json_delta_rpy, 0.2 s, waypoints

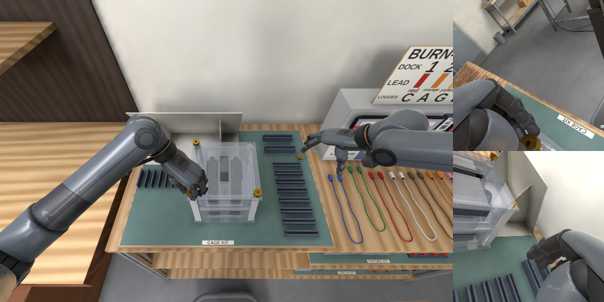R 498 -297 262, 0 0 -100, 77 64 0, 96, tips 17 -13 122, 29 106 123, 6 106 125, -18 107 121. L 405 102 233, 0 1 -100, 43 90 0, 16, tips 16 -30 123, 25 -60 126, 6 -64 125, -13 -55 121. Base. Head -1 52. Camera 125 -1 773, 62 -1 -78, -1 -100 0

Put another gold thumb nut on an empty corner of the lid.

{"right": {"position": {"x": 0.3, "y": -0.1, "z": -0.2}, "thumb": {"thumb_x": -0.1, "thumb_y": -0.1, "thumb_z": 0.0}, "index": {"index_x": 0.1, "index_y": 0.0, "index_z": 0.0}, "middle": {"middle_x": 0.0, "middle_y": -0.1, "middle_z": 0.0}, "ring": {"ring_x": 0.2, "ring_y": -0.6, "ring_z": 0.0}}, "left": {"position": {"x": 0.2, "y": -0.1, "z": -3.0}, "rotation": {"roll": 0.0, "pitch": 0.0, "yaw": -5.0}, "grip": 0.01, "thumb": {"thumb_x": 1.6, "thumb_y": -13.2, "thumb_z": -3.7}, "index": {"index_x": -1.0, "index_y": 9.9, "index_z": -3.2}, "middle": {"middle_x": 0.0, "middle_y": 4.1, "middle_z": -2.0}, "ring": {"ring_x": 0.3, "ring_y": -0.3, "ring_z": 0.0}}}
